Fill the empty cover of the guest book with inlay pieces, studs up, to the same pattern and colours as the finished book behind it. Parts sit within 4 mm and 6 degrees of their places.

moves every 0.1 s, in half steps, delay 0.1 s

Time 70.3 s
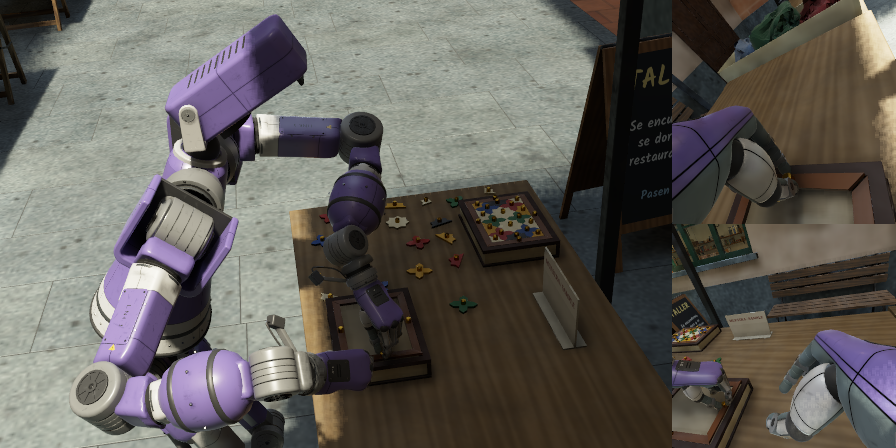C531 R490732518497570571600500504015t515526624i515568625m506544574r490540566e397718492 L504767570503600497438504579000t516463624i516441626m507455563r490457556e499694662

L498502500
L500502502
L500504500
L500504500
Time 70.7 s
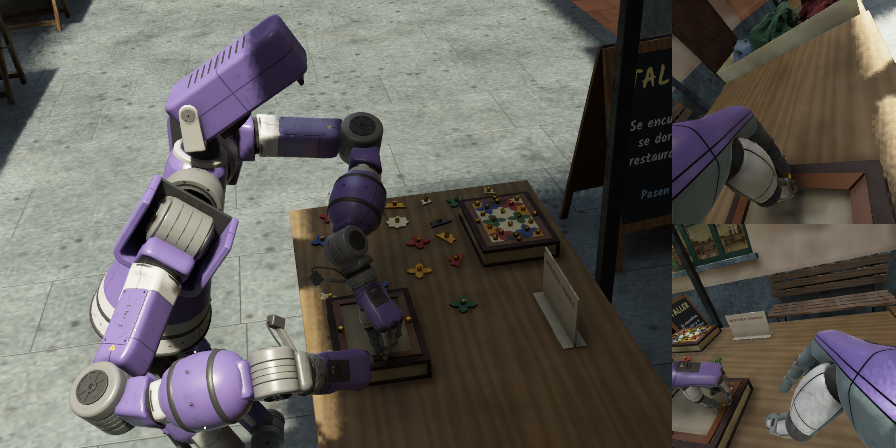C531 R490732518497570571600500504015t515526624i515568625m506544574r490540566e397718492 L504768570503600497439504579000t516463624i516441626m507455563r490457556e499694662

L500504500
Le502496498
L500502500
L500502500
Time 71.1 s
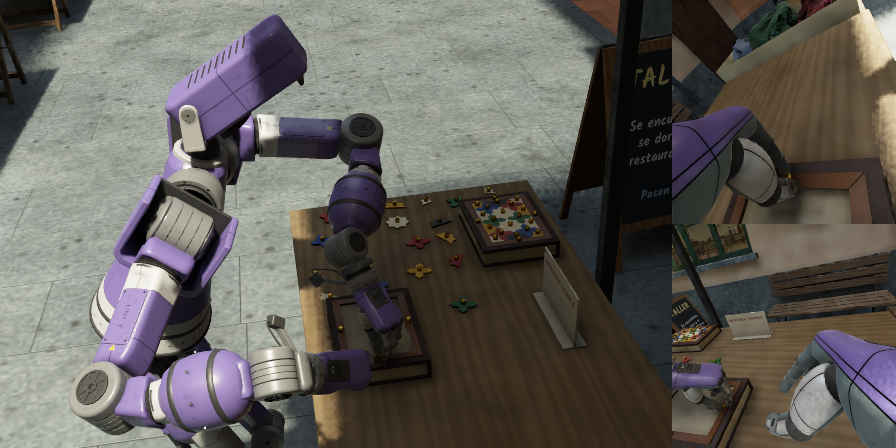C531 R490732518497570571600500504015t515526624i515568625m506544574r490540566e397719492 L504769571503600497439504579000t516463624i516441626m507455563r490457556e499695662

L500502500
L500502500
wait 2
Lt501495499i501505499
Lt500499500i500500501
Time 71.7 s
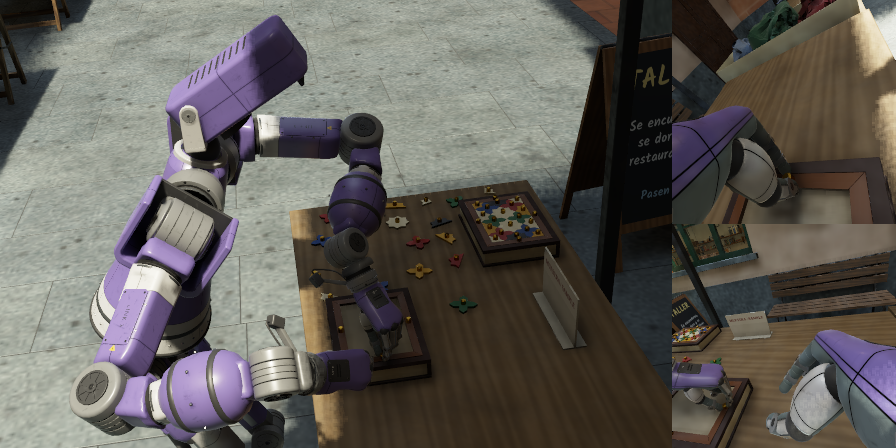C531 R490732518497570571600500504015t515526624i515568625m506544574r490540566e397719492 L504769570503600497439504579000t516463624i516442625m507455563r490457556e499695661

Lt500501500i500499500
Lt500501500i500498500
Lt500502499i499497499
Lt500503500i499497500
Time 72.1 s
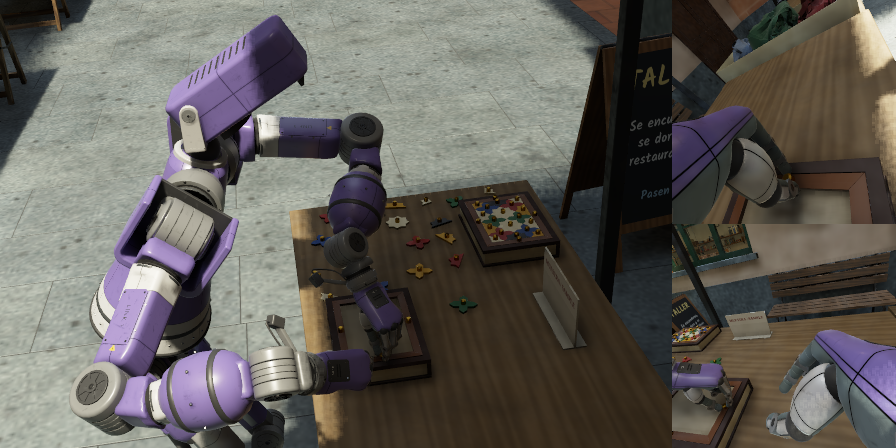C531 R490732518497570571600500504015t515526624i515568625m506544574r490540566e397719492 L504769570503600497439504579003t515465625i516441626m507455563r490457556e499695661

Lt500508500i499491500m500502503r500501504
Lt500507500i499491500m500503505r500502506
Li499491500m500500506r500502508
Lt500501500m500500504
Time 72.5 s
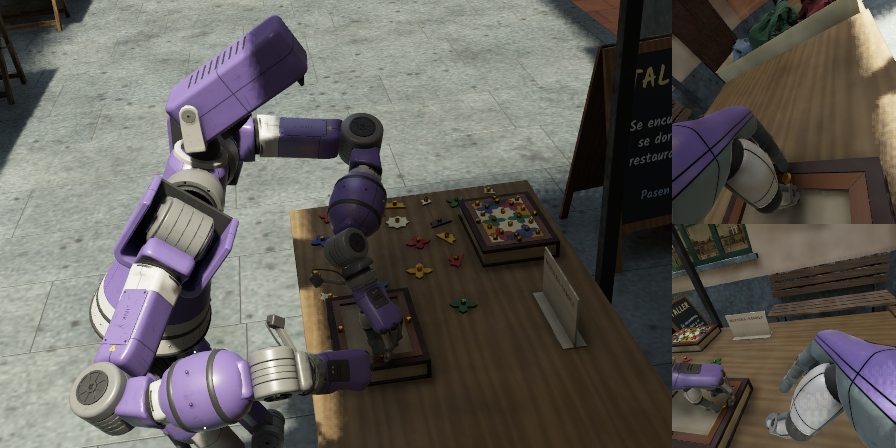C531 R490732518497570571600500504015t515526624i515568625m506544574r490540566e397719492 L504769570503600497439504579011t515472625i515434625m507457565r490458559e499695661

Li500497500r500500504
Li500499500m499500502
L500498500i500502500m499500502r500500502
L500492500i500504500m499500505
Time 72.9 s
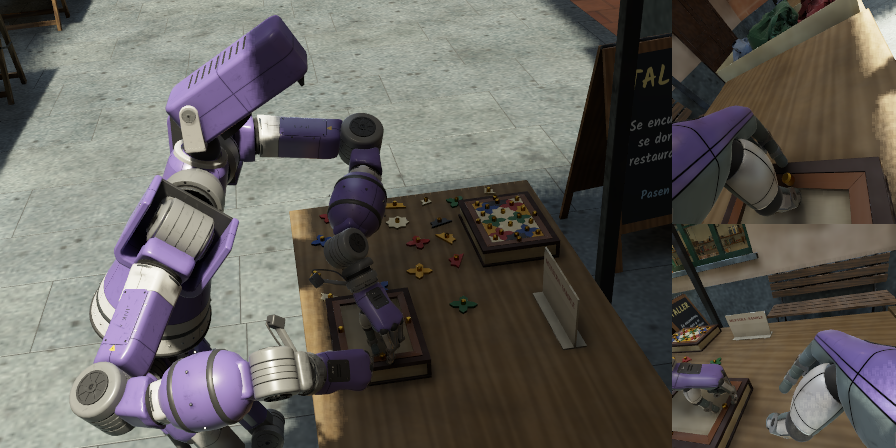C531 R490732518497570571600500504015t515526624i515568625m506544574r490540566e397719492 L504769570503600497439504579015t515473625i515429625m506457570r490459565e499695661

L500486500i500504500m500500502
L500482500m500500502
L502480500i500502500m500499501
L502482500
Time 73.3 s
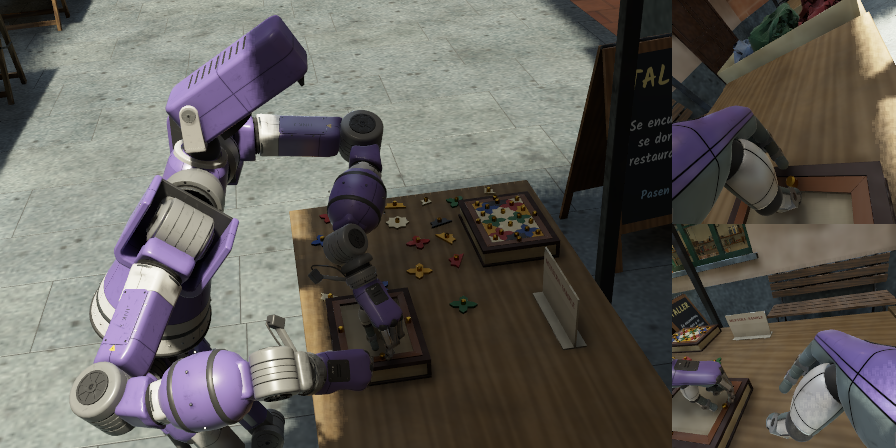C531 R490732518497570571600500504015t515526624i515568625m506544574r490540566e397719492 L504766570503600497439504579013t515473625i515432625m506457573r490460566e499693662

L500486500
Lm500500501
hold
hold
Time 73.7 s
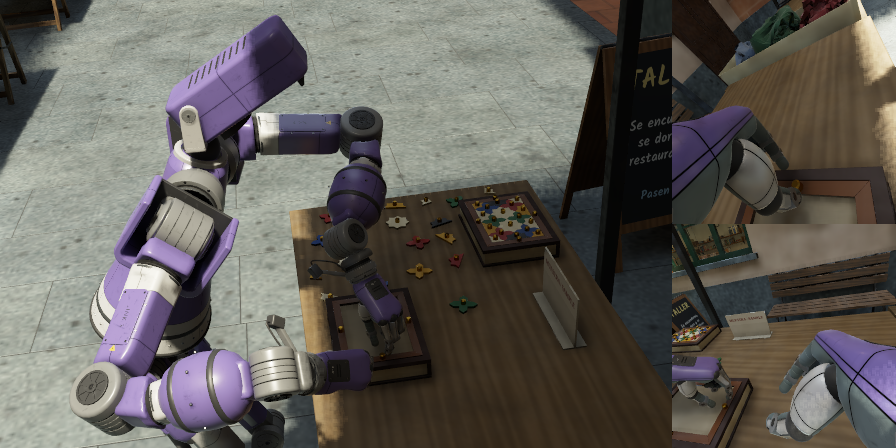C531 R490732518497570571600500504015t515526624i515568625m506544574r490540566e397719492 L504764570503600497439504579013t515473625i515433625m506457574r490460566e500691662

L493494514502504502500
L486488531504510504500e498470526
L478484555504516504500
L471488570504518502500
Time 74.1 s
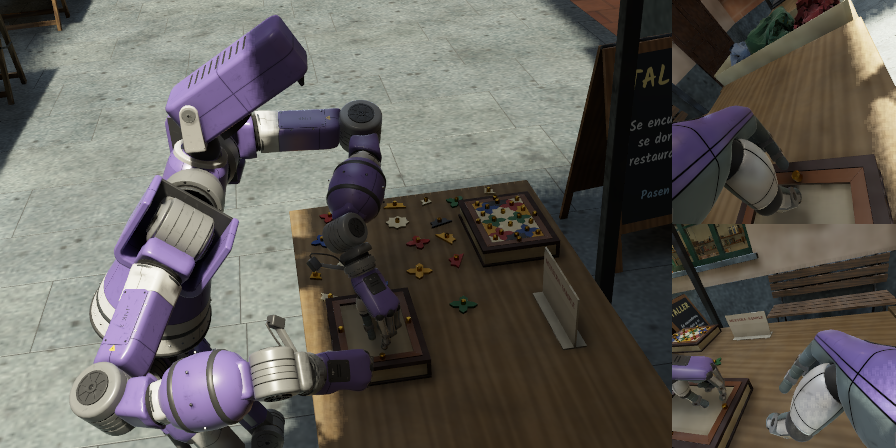C531 R490732518497570571600500504015t515526624i515568625m506544574r490540566e397719492 L502762575501600498443502582013t515473625i515433625m506457574r490460566e499688665

L469492580504520502500
L466494584502524502500e477470581
L464496586500524502500e468470582
L462498586500524500500e462472582
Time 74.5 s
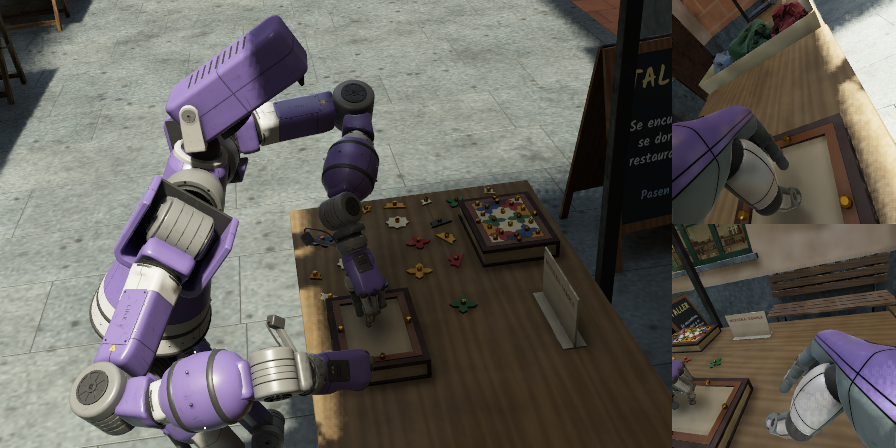C531 R490732518497570571600500504015t515526624i515568625m506544574r490540566e397719492 L495760592500600500456500590013t515473625i515433625m506457574r490460566e496682681

L462500588500524500500e457468579
L464502588502524502500e453468575
L466500586502524502500e445478578
L466500586502522500500e435486580
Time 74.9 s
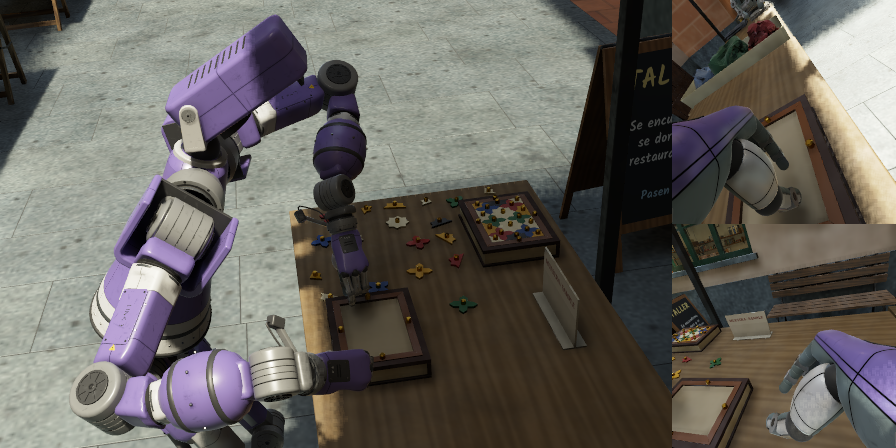C531 R490732518497570571600500504015t515526624i515568625m506544574r490540566e397719492 L487760611500600500473500596013t515473625i515433625m506457574r490460566e486677698

L464500588502524500500e427488577
L464502590502524500500e421486571
L464504588502524502500e413494568
L466502588502524502500e397514569
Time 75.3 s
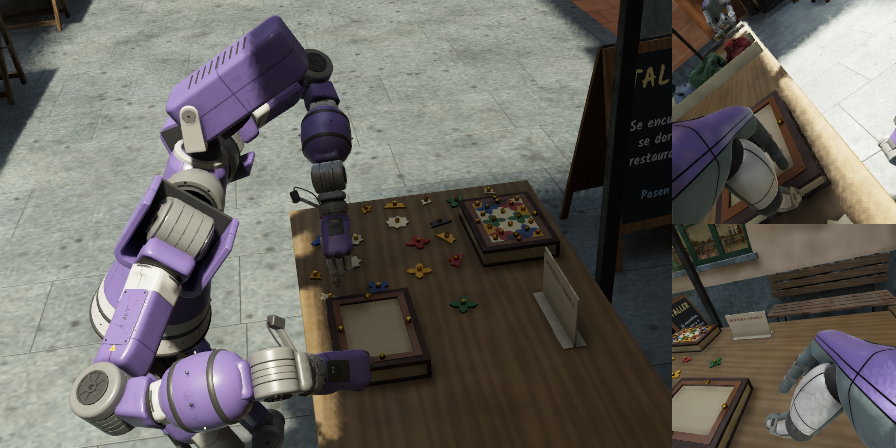C531 R490732518497570571600500504015t515526624i515568625m506544574r490540566e397719492 L479760629501600500489500599013t515473625i515433625m506457574r490460566e471675715

L466506588500524502500e381542566
L464516588500526502500e376560558
L464524586502526500500e385556538
L464530584502524500500
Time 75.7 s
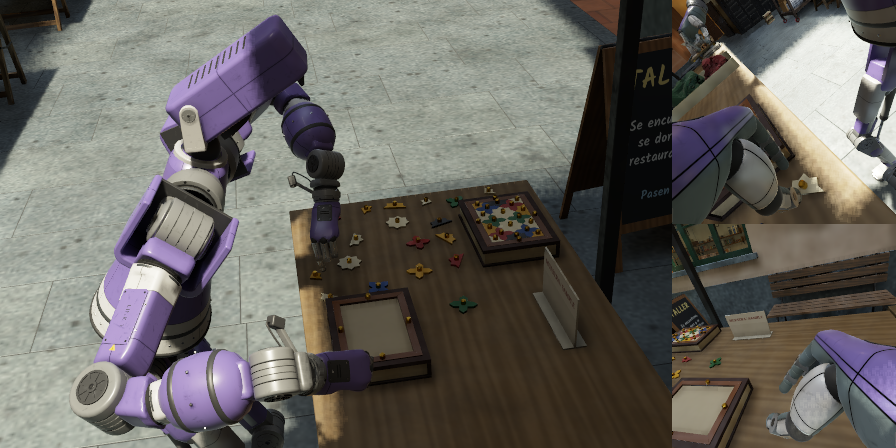C531 R490732518497570571600500504015t515526624i515568625m506544574r490540566e397719492 L472762647501600499507501600013t515473625i515433625m506457574r490460566e447682729

L471534570502520502500
L478536555502514502500
L486534537504510502500
L488526525
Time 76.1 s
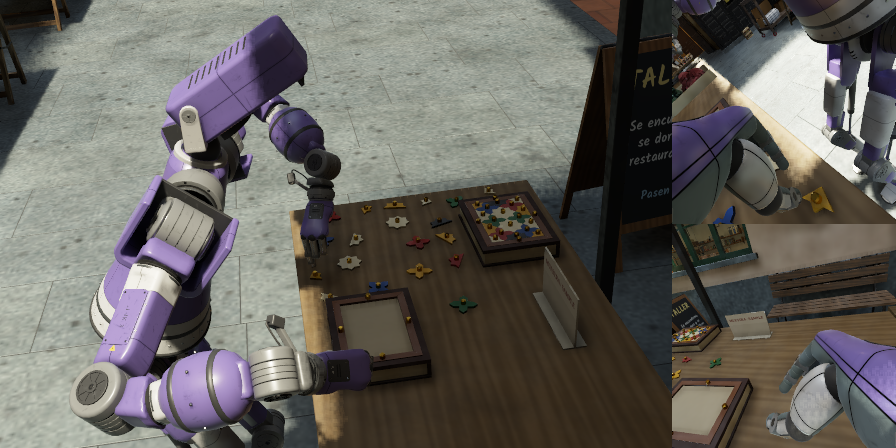C531 R490732518497570571600500504015t515526624i515568625m506544574r490540566e397719492 L466769661500600499520501598013t515473625i515433625m506457574r490460566e430688732

L495516514502502500500
hold
hold
hold
L500504500
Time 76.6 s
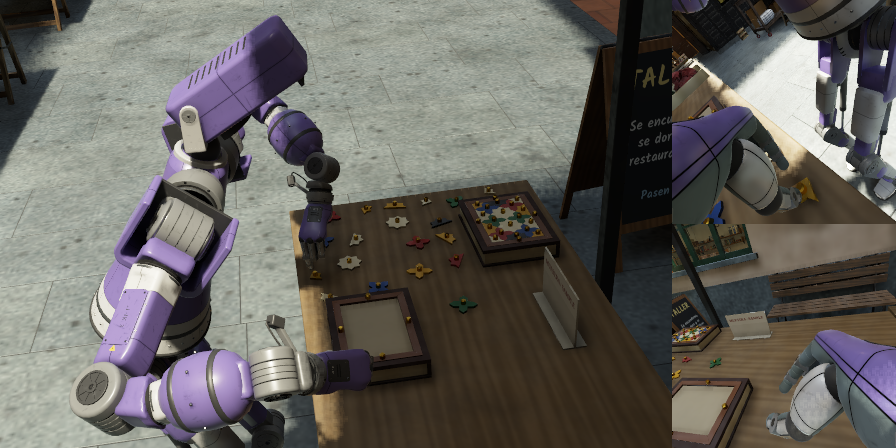C531 R490732518497570571600500504015t515526624i515568625m506544574r490540566e397719492 L465772663500600500521500598013t515473625i515433625m506457574r490460566e429689732

L500512500
L502520500
L502526502
L500524500
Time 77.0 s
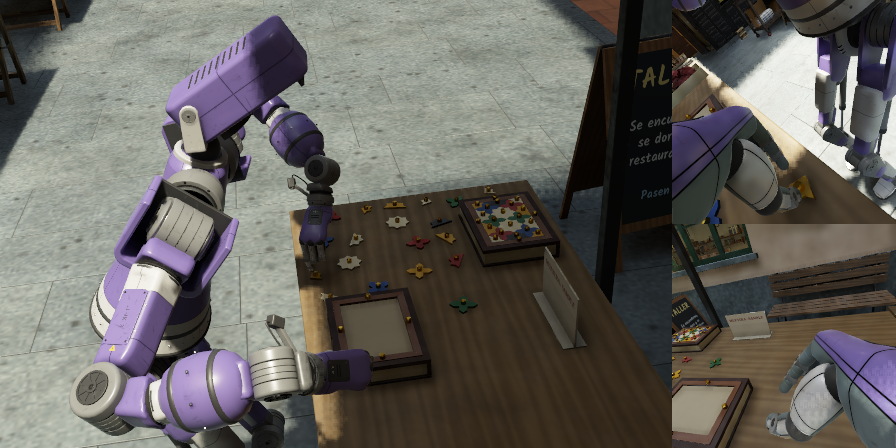C531 R490732518497571571600500504015t515526624i515568625m506544574r490540566e397719492 L465774663500600500521500598013t515473625i515433625m506457574r490460566e431688732

L500522500
L500516500
L500512500e506506498
Le502506500
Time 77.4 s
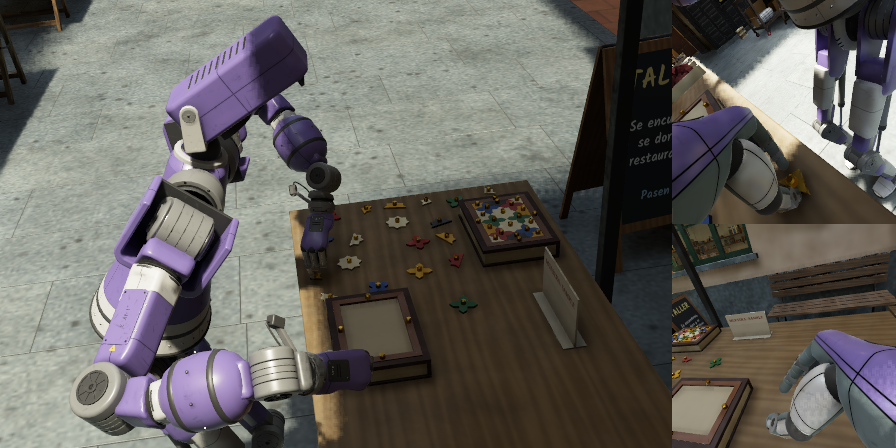C531 R490732518497571571600500504015t515526624i515568625m506544574r490540566e397719492 L465779663500600500521500598013t515473625i515433625m506457574r490460566e435688732

hold
hold
hold
Lt500497500i500503500
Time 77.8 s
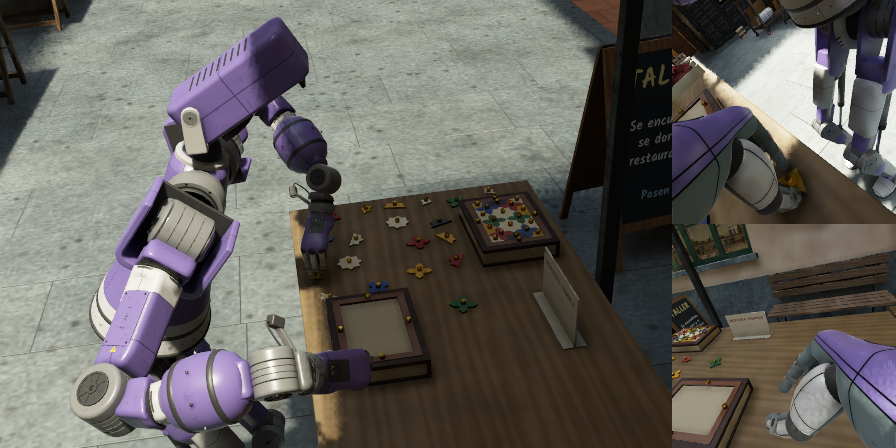C531 R490732518497571571600500504015t515526624i515568625m506544574r490540566e397719492 L466780663500600500521500598013t515473625i515433625m506457574r490460566e435689732

Lt500494500i500505500
Li500505500
Lt500495500i501506500
Lt500495500i501506500
Lt500495500i501506500
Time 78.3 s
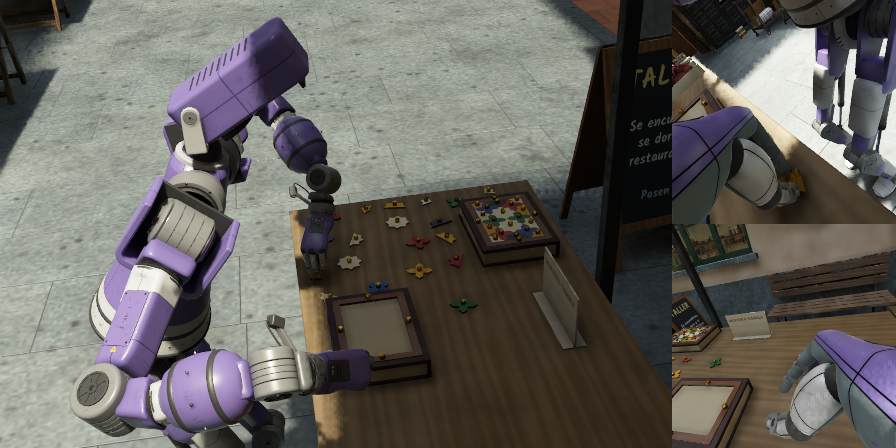C531 R490732518497570571600500504015t515526624i515568625m506544574r490540566e397719492 L466780663500600500521500598004t515467625i515438626m506457574r490460566e435689732

Li500504500
Lt500495498i500505498m500500499
L500502500t500491496i501509496m500500497r500500497
hold
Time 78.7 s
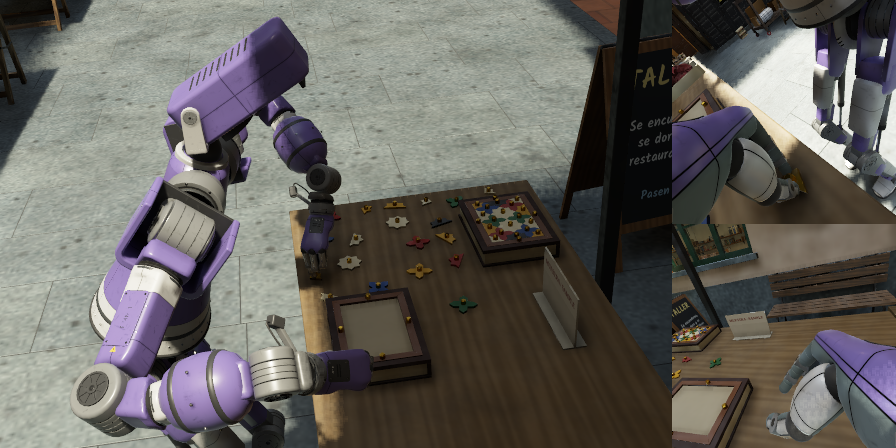C531 R490732518497570571600500504015t515526624i515568625m506544574r490540566e397719492 L465780663500600500521500598001t515465625i516441626m506457574r490460566e435689732

Lt501490497i502510497m500500497r500500497
Lm500500497r500500497
Lm500500497
Li501509497m500500497r500500497
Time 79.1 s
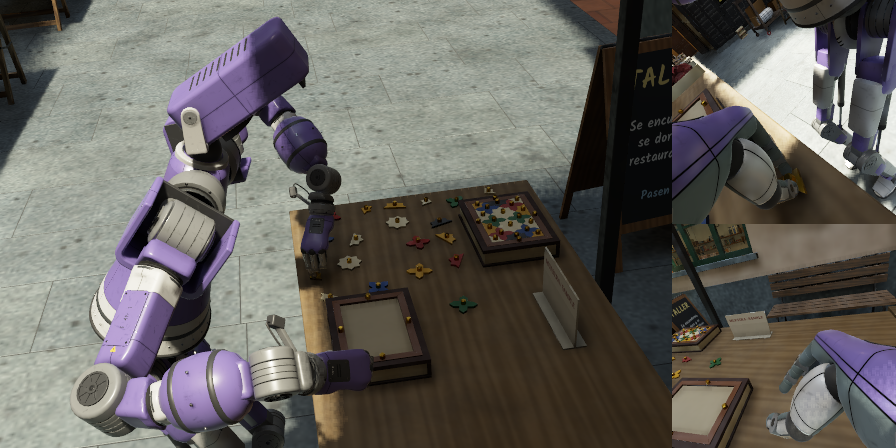C531 R490732518497570571600500504015t515526624i515568625m506544574r490540566e397719492 L465780663500600500521500598000t515465624i516442625m506456571r490459562e435689732

hold
L500498500m500500497r500499497
L500484500
L502464498
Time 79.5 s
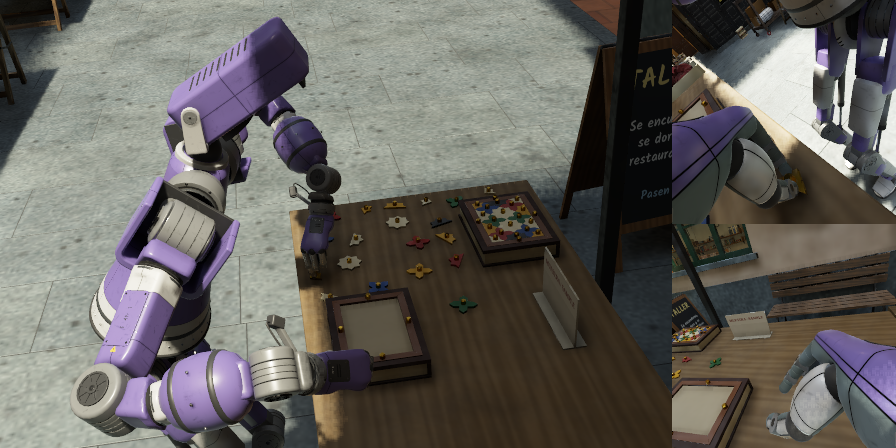C531 R490732518497570571600500504015t515526624i515568625m506544574r490540566e397719492 L465779663500600500521500598000t515465624i516442626m506456567r490459559e435689732

L505444490500496500500m500500497r500499498
L511432481500490502500
L522436467500480502500
L533448454500472500500m500499498r500499499
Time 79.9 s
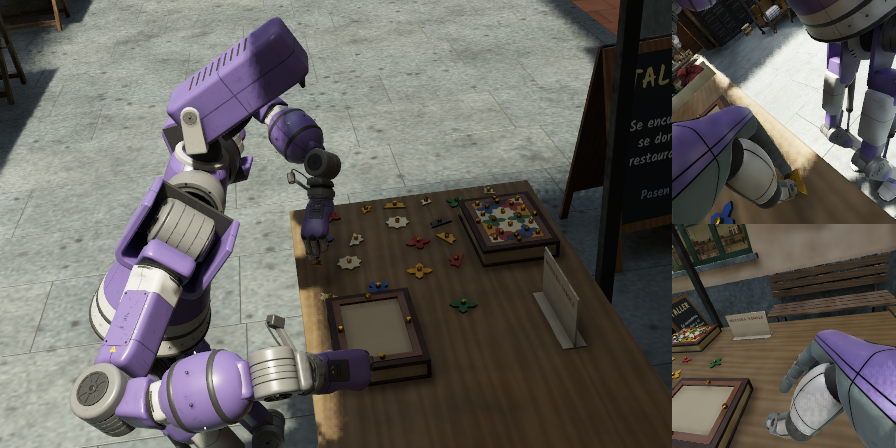C531 R490732518497570571600500504015t515526624i515568625m506544574r490540566e397719492 L467767660500600500516500599000t515465624i516442626m506456564r490458556e429689732

L544466445500466500500
L548484441500466500500e565494488
L550494441498466500500e571500485
L550496439498466500500e573500481
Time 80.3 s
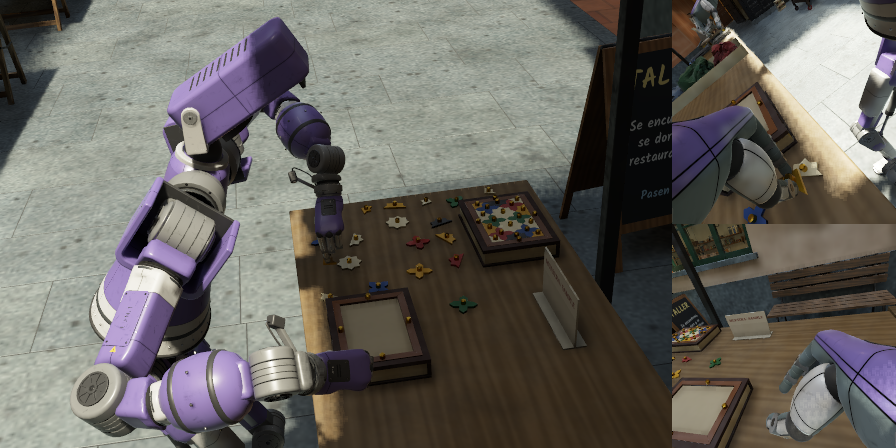C531 R490732518497571571600500504015t515526624i515568625m506544574r490540566e397719492 L476761649499600501493499600001t515465624i516442626m506455562r490457556e438687731

L552494441498466498500e576496475
L552496439500466498500e578498469
L550498443500466500500e574506467
L546496443498466500500e567510464
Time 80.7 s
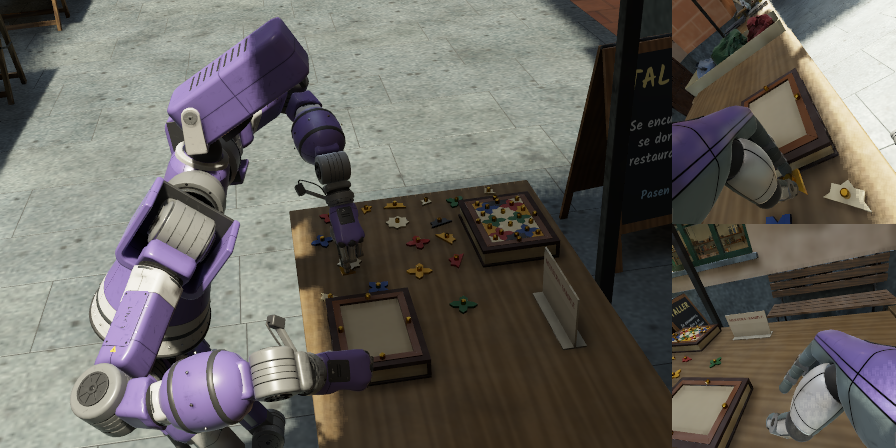C531 R490731518497571571600500504015t515526624i515568625m506544574r490540566e397719492 L487760636500600501469499595001t515464624i516442626m506455562r490457556e454687726

L540500445500464500500
L534498446500464498500
L529504450500466498500
L529500452500466498500
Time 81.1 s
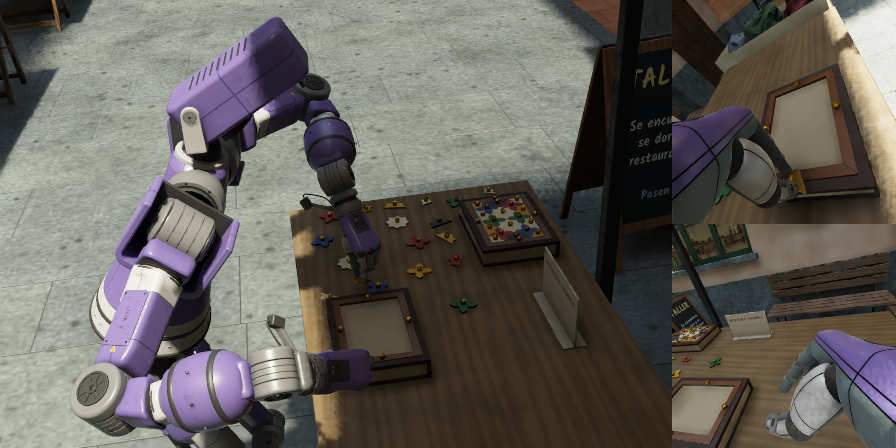C531 R490732518497571571600500504015t515526624i515568625m506544574r490540566e397719492 L495760625499600500446499584001t515464624i516442626m506455562r490457556e468690718

L527500452500466498500
L528500448498466498500
L527500450498466500500e550520441
L527500452500466500500
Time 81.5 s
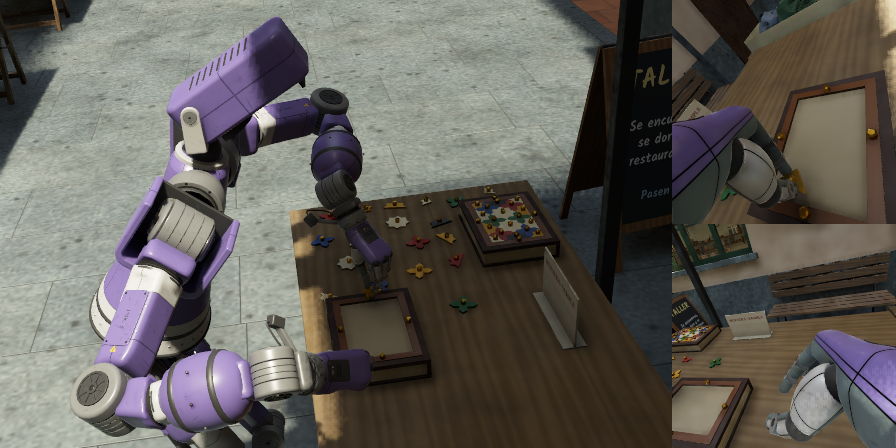C531 R490732518497571571600500504015t515526624i515568625m506544574r490540566e397719492 L501760614500600500427500568001t515464624i516442625m506455562r490457556e479696707

L523498453500466500500
L519500455500466498500
L519500457500466498500
L517500455500466500500
